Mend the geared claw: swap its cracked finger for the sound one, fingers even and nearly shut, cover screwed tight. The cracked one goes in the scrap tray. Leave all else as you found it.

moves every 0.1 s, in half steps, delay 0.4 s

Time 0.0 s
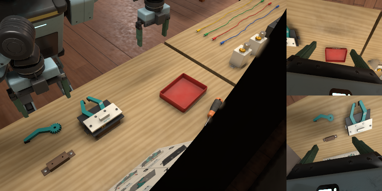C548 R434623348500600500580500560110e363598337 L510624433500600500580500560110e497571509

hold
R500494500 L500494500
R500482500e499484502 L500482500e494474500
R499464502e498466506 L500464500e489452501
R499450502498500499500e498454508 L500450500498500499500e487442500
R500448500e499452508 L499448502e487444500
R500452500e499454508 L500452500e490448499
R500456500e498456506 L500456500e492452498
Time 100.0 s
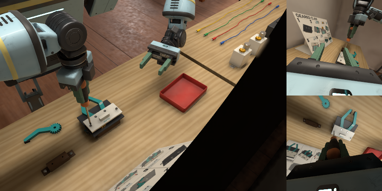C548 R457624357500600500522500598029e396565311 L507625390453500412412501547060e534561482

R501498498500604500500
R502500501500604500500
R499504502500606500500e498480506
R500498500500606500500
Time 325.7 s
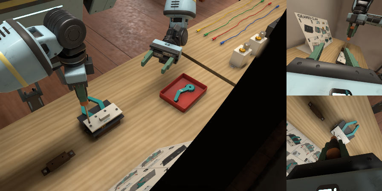C548 R457623357499600500468500595029e397581310 L509624392453500412412500547066e533561484

R500500500
R502502501
R504504499
R503506499
R500506500
R500506500
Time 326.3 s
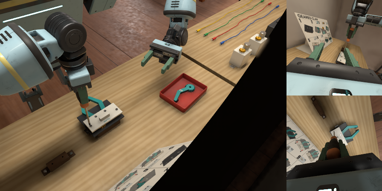C548 R457624357499600500456500590029e397582310 L509624391453500412412500547066e533561484

R500508500
R501510498
R501510498
hold
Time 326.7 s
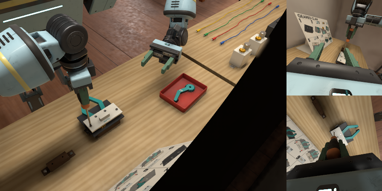C548 R457626357499600500456499590029e397582311 L509624392453500412412500547066e533561484

hold
R498510499499520497500
R498510499499544497500
R501510496500572500500e499498497
R501510496500594500500
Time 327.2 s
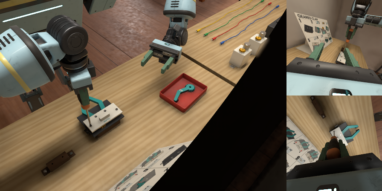C548 R457626357499600501456499590029e397583311 L509624392453500412412500547066e533561484

R499510497498602499500
R499510497498604499500
R499510496500604500500
R499510497500604500500
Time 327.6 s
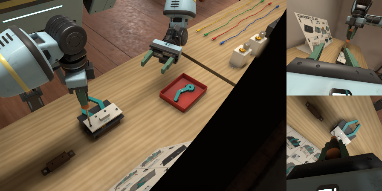C548 R457626357500600501485499599029e397582310 L509624392453500412412500547066e533561484

R498508499498604499500
R498508499498604499500
R501508498500606500500
R500508500500606500500e500496500
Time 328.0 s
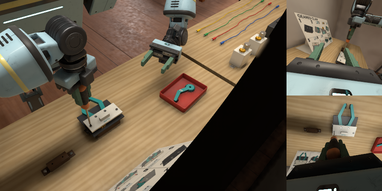C548 R457626357500600501557499582029e396582310 L509624392453500412412500547066e533561484

R500508500500604500500
R500508500500604500500
R500508500500606500500
R500508500500604500500
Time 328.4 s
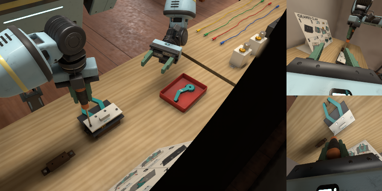C548 R457626357501600500596499529029e396582310 L509624392453500412412500547066e533561484

R500510500500594500500
R500510500500586500500
R500508500500582500500
R500508500500582500500
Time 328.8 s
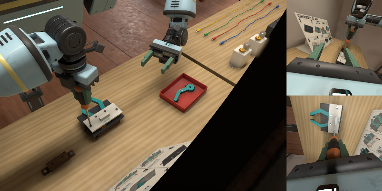C548 R457626357500600500584500445029e396581310 L509624392453500412412500547066e533561484

R500508500500582500500e500494500
R501508503498580499500
R501508504498580499500
R502508501500582500500
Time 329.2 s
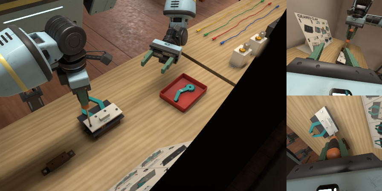C548 R457626357500600500540500408029e396581310 L509624392453500412412500547066e533561484

R499508502501582498500
R500508500501580498500
R502508501500574500500
R503508499502566501500
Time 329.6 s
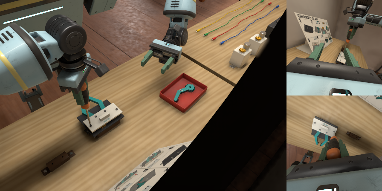C548 R457626357500600499475499403029e397580310 L509624392453500412412500547066e533561484

R502508501500552500500
R502508501500538500500
R500508500500522500500
R501508498
